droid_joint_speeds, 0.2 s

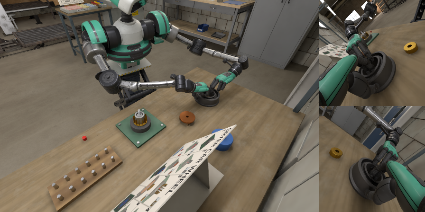R joints 74 8 -73 70 95 -45 -43, 530 189 897, 7 33 -94, 6 94 34, 27, tips 15 26 124, 23 68 125, 7 67 125, -10 40 60, -21 40 55. L joints 59 46 -34 59 112 -97 -91, 541 291 897, 2 -34 -94, 10 94 -34, 26, tips 16 -25 124, 24 -66 126, 7 -66 125, -10 -40 60, -21 -40 54. Torso joints 230. Base. Camera 985 -397 1471, -61 41 -68, 55 83 0

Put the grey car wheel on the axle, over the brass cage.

[0.06, 0.03, 0.02, 0.07, -0.01, -0.04, 0.09, 0.87, 0.000, 0.000, 0.000, 0.000, 0.000, 0.000, 0.000, 0.000, 0.000, 0.000, 0.002, -0.007, -0.001, 0.003, -0.005, 0.04, 0.03, 0.03, 0.07, 0.02, -0.03, 0.10, 0.88, 0.000, 0.000, 0.000, 0.000, 0.000, 0.000, 0.000, 0.000, 0.000, 0.000, -0.003, -0.007, -0.001, -0.003, -0.005, 0.000, 0.000, 0.000, 0.00]
